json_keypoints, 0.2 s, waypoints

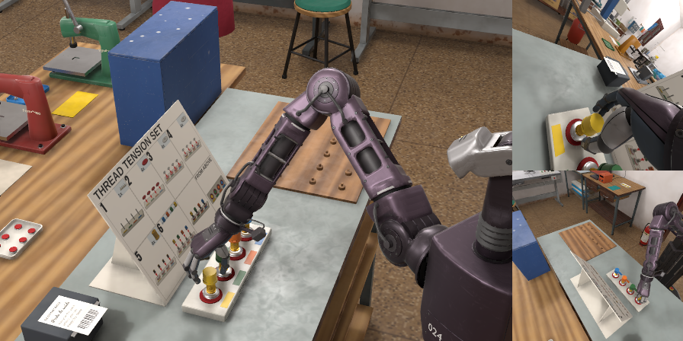R 323 -472 86, 0 0 -100, 97 -24 0, 45, tips 12 11 104, 21 68 105, 5 68 105, -8 34 55, -18 33 49. Base. Camera 860 538 1127, -45 -69 -57, -83 56 -2
{"arm": {"points": [323.8, -471.9, 205.8, 291.8, -464.4, 86.0, 354.7, -480.0, 85.7], "thumb": [12.4, 10.6, 104.3], "index": [20.5, 67.5, 105.1], "middle": [5.4, 68.3, 104.8], "ring": [-8.2, 33.9, 55.5], "little": [-18.1, 33.1, 48.7]}, "base": [0.0, 0.0, 0.000]}

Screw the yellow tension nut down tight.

{"arm": {"points": [324.8, -472.3, 206.5, 293.5, -479.2, 86.4, 356.8, -465.1, 86.6], "thumb": [12.9, 9.9, 104.4], "middle": [5.4, 68.2, 104.7], "ring": [-8.2, 33.9, 55.6], "little": [-18.1, 33.1, 49.7]}}
